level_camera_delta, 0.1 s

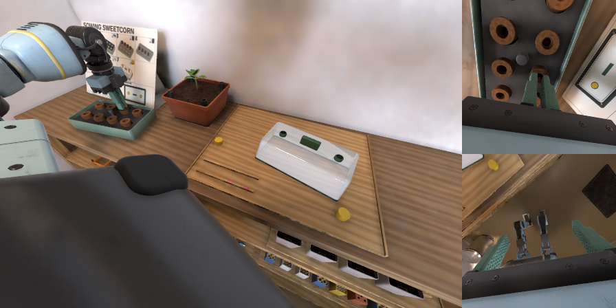R 240 142 -36, 0 100 0, 70 0 -72, 110. L -417 345 569, 0 100 0, 26 0 96, 8. Base. Head 46 48. Camera 413, 0 74 67, 100 0 0

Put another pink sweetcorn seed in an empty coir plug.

L500502500500500500498
